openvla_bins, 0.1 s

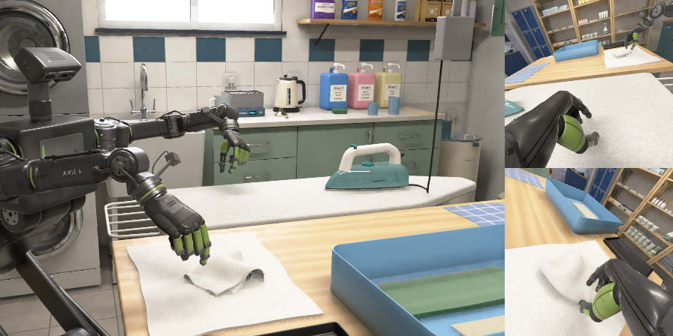R -117 176 1003, 15 92 36, 82 9 -57, 18, tips 15 24 124, 15 70 125, 7 43 74, -10 41 64, -22 39 59. L -82 4 1621, -26 95 -16, -65 -5 76, 17, tips 15 -24 124, 15 -69 125, 6 -43 74, -10 -40 66, -21 -39 60. Camera 462, 1 -97 -24

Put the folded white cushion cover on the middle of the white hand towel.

128 128 128 128 128 128 52 128 128 128 128 128 128 128 128 128 128 128 129 128 128 128 128 128 128 128 128 128 46 128 128 128 128 128 128 128 128 128 128 128 128 128 128 128
